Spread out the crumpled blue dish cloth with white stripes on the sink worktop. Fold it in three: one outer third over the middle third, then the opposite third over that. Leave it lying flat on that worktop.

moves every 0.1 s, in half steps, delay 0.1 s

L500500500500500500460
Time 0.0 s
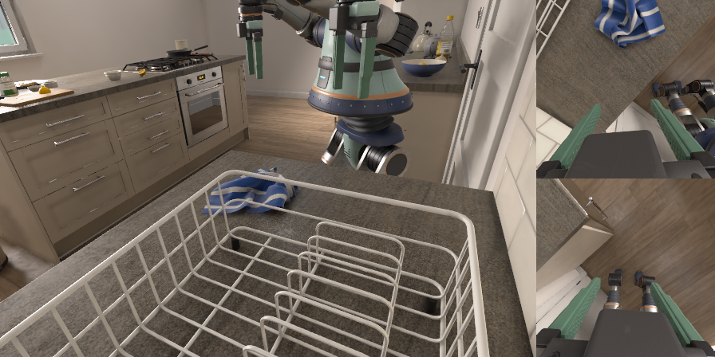C528 R488539489500600500470500595080e492479560 L535534397500600500470500595080e518484466

L484508496499496502460
L460520488497488505460
L435534480496480507500
L419542474494476508500
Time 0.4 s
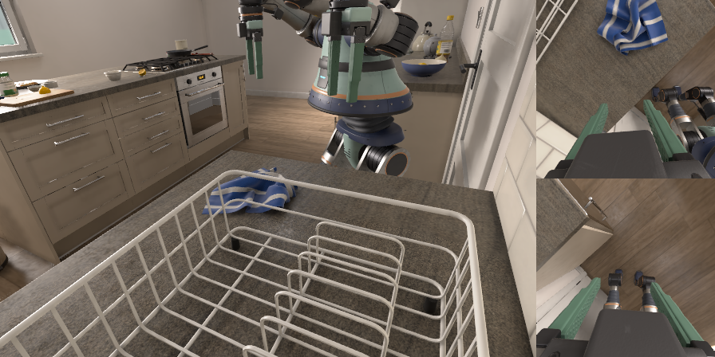C528 R488539489500600500470500595080e492479560 L529537395498600498465501593052e517486466

L410546472492474510500
L408546472490474511500
L406548471491472513500
L406548473491472513500
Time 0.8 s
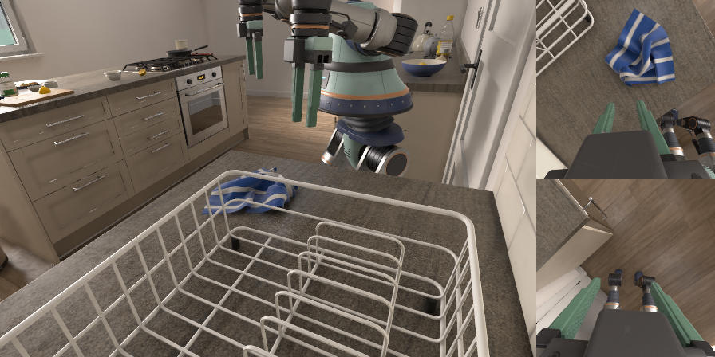C528 R488539489500600500470500595080e492479560 L509547389492599492447503585035e514494465

L408548472493472512500
L408546472493472512500
L410550470491472513500
L412552471490474511500
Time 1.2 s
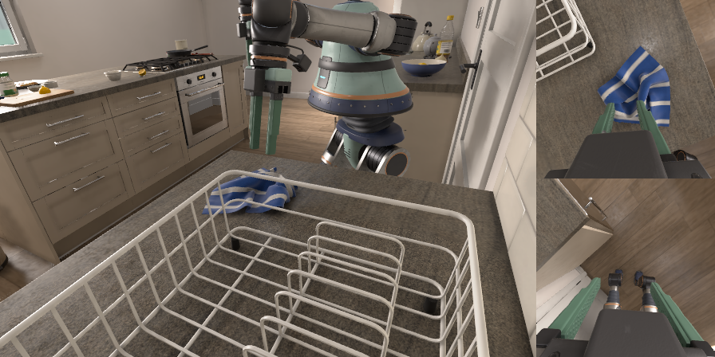C528 R488539489500600500470500595080e492479560 L489558384486598484430502572035e512502463

L419556474492478510500
L428564477494482508500
L444562482496488507500
L462552487497494505500
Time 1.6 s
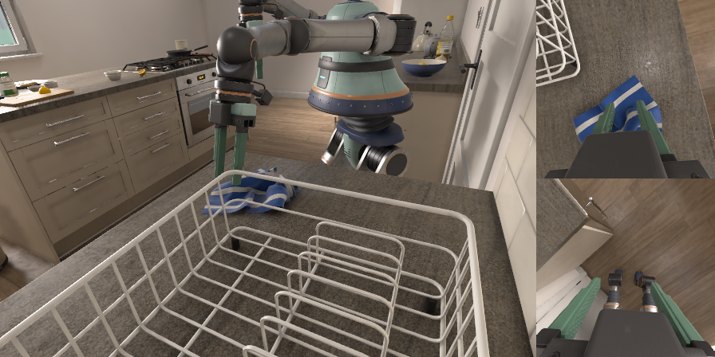C528 R488539489500600500470500595080e492479560 L474569379484596478421501561035e512512458

L480532493
L493512496
hold
hold
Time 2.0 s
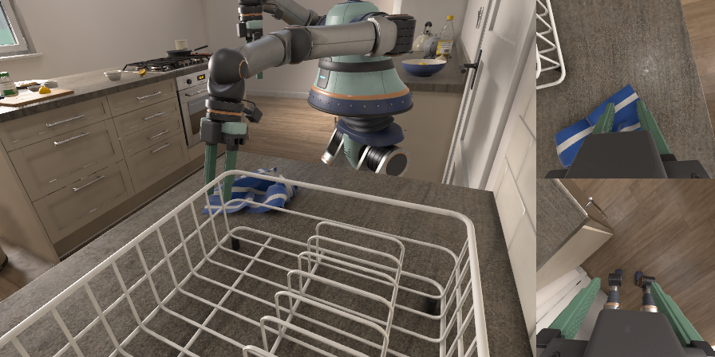C528 R488539489500600500470500595080e492479560 L469577378483596477419500559035e513517454

hold
hold
L500502500
L500516500
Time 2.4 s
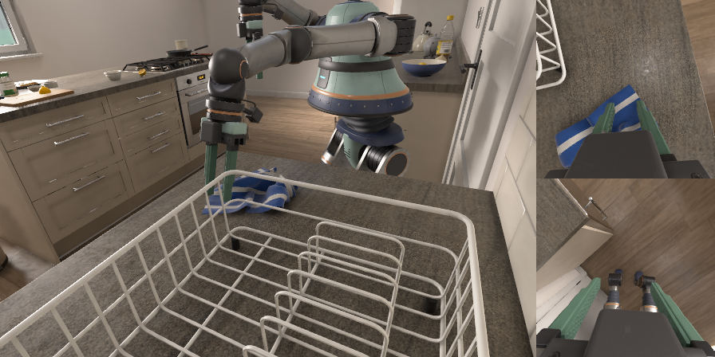C528 R488539489500600500470500595080e492479560 L469577377483596477419500559035e513516454

L502526501
L502520499
L500508500
L500504500
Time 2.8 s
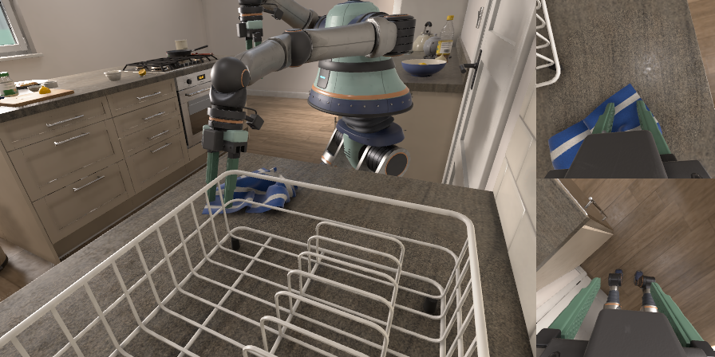C528 R488539489500600500470500595080e492479560 L469581377483596477419500559035e513518454

L500504500
hold
L500502500500500500497
hold
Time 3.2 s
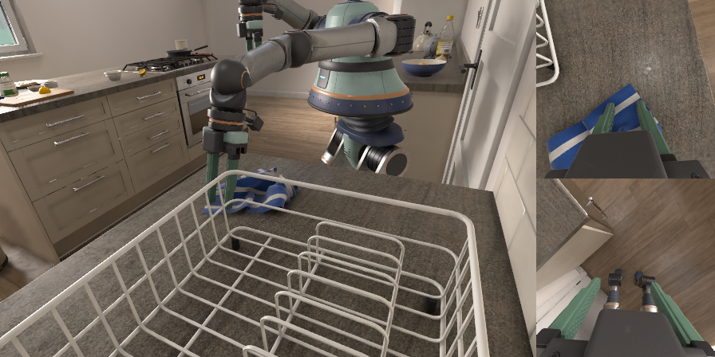C528 R488539489500600500470500595080e492479560 L469581378483596477419500559035e513519454

hold
hold
hold
hold
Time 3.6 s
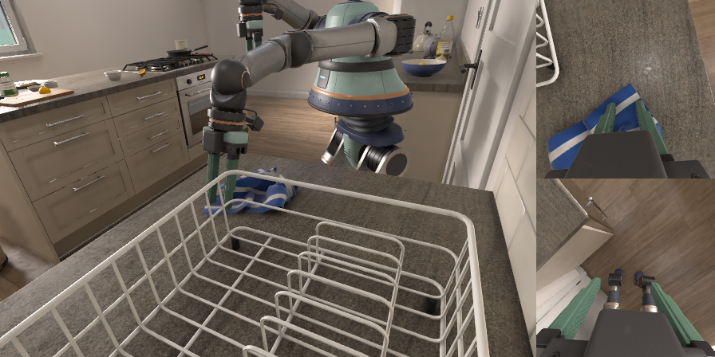C528 R488539489500600500470500595080e492479560 L469581378483596476419500559032e513519454

L500502500
L500504500500500500503
hold
hold
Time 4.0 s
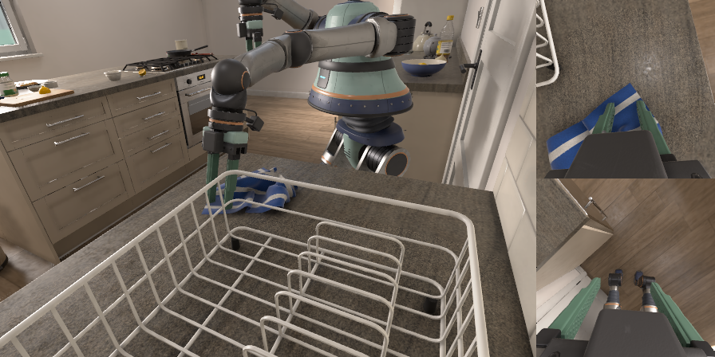C528 R488539489500600500470500595080e492479560 L469581377483596476419500559034e513519454

L500504500500500500497
hold
hold
hold
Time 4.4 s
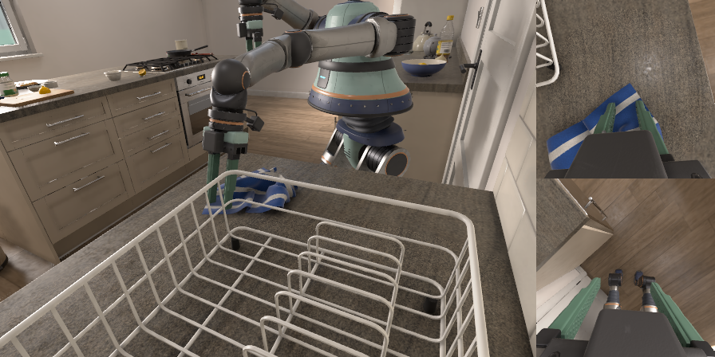C528 R488539489500600500470500595080e492479560 L469581377482596476419500559032e513519454

hold
L498504501
L487504499497506503503
L475504500492512508500
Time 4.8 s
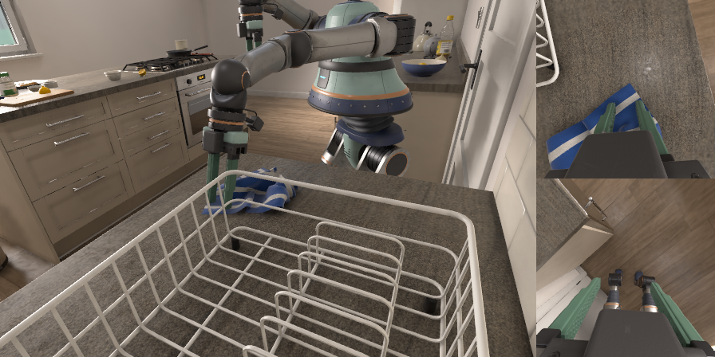C528 R488539489500600500470500595080e492479560 L469581377482595476419500559032e513519454

L461504500489518513500
L451504500488522516497
L446504500486524518500
L445504502484524519500
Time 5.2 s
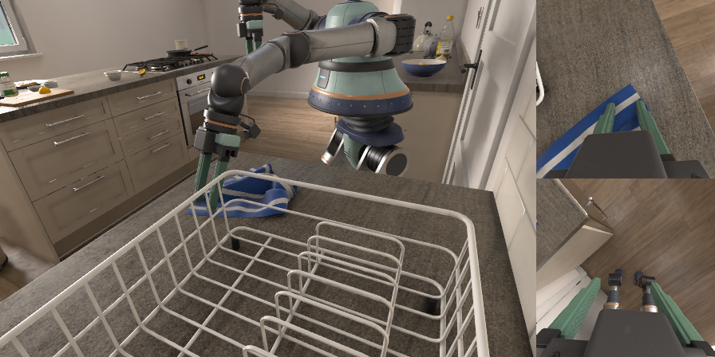C528 R488539489500600500470500595080e492479560 L460581377469591471428498570032e513519456

L445502502482524519500
L445502502484524519500
L446502500486524518500
L452502500486522516500
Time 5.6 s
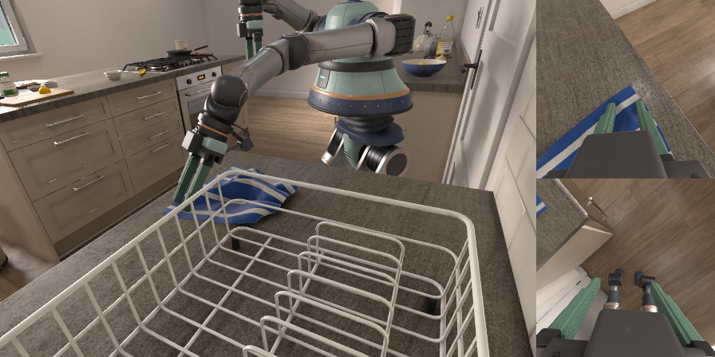C528 R488539489500600500470500595080e492479560 L449581378452582468442498582032e512521458

L463502501487518514503
L471502501492514510500
L484502500
L494502500499502502497
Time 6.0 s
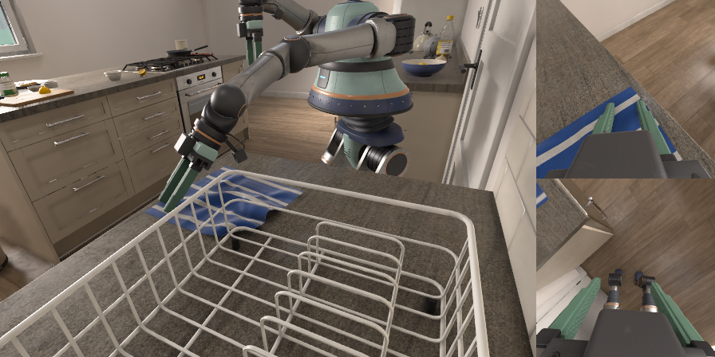C528 R488539489500600500470500595080e492479560 L442581378441575469453500588035e513522457

hold
L498502501500500500490
L500502500
L502502499500500500510
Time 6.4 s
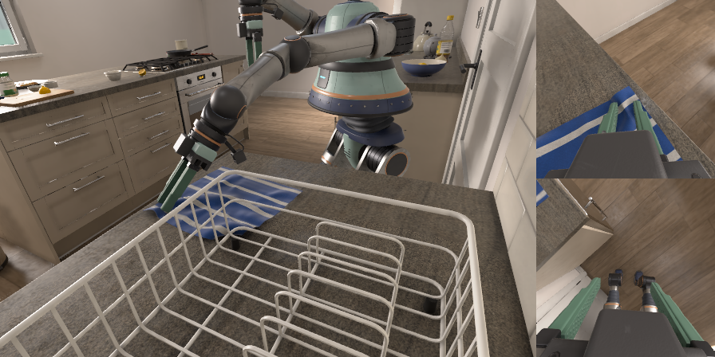C528 R488539489500600500470500595080e492479560 L441581378441574468453500588024e513522457

hold
hold
hold
L505474503501498498516
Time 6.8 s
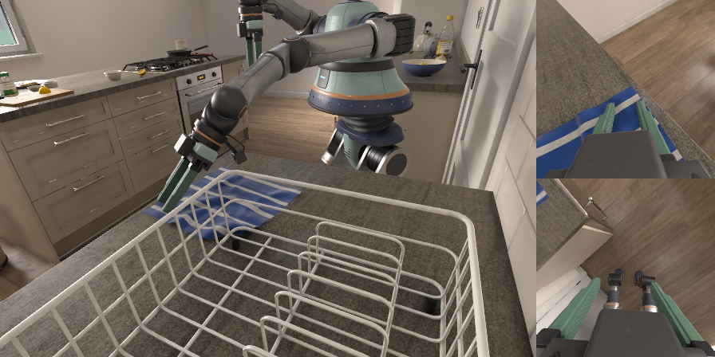C528 R488539489500600500470500595080e492479560 L441581378441574468453500588034e513522457

L517448508504496493500
L543444522511492485500
L571460533517488477500
L587480541520484474500
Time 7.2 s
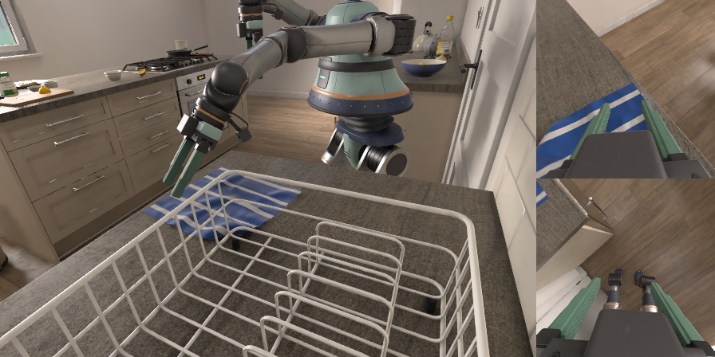C528 R488539489500600500470500595080e492479560 L448571381448580470449499586050e512517461

L594494544520482474500
L596502545520484472500
L596504545522484472500
L594510544522484472500
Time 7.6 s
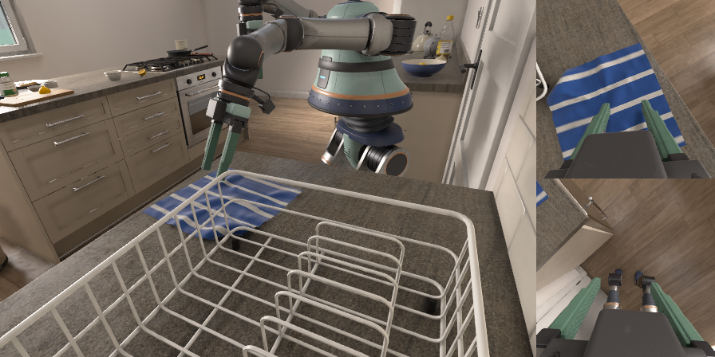C528 R488539489500600500470500595080e492479560 L468570390468592477438498579050e510511471

L587518539520484474500
L564532531515488479500
L539540517511492485500
L519528508
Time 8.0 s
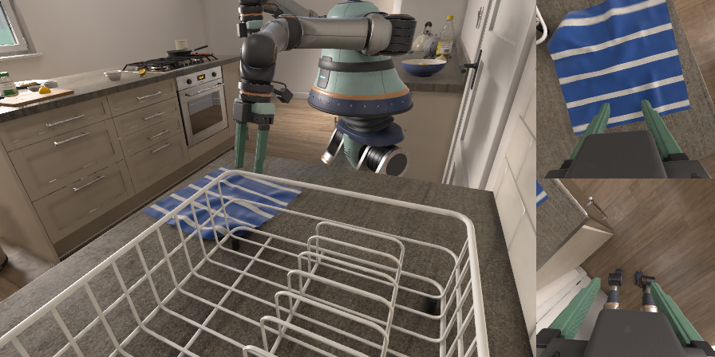C528 R488539489500600500470500595080e492479560 L483573397484598486431499572050e510510475

L507510502
hold
L500500500
hold
hold
